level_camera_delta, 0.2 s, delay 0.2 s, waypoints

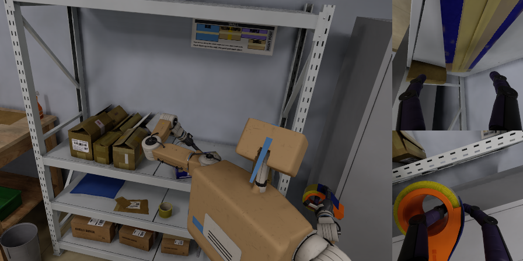R 600 729 997, 28 -7 96, 29 -94 -16, 20, tips 0 -23 145, 0 14 147. L 75 807 1431, 64 70 31, -44 1 90, 126, tips 0 73 146, 0 -72 147. Base. Camera 976, 3 43 90, 100 -7 0

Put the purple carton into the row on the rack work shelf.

R499499501500500500485t500528488i500462476 L420505495501510501500 B500500500
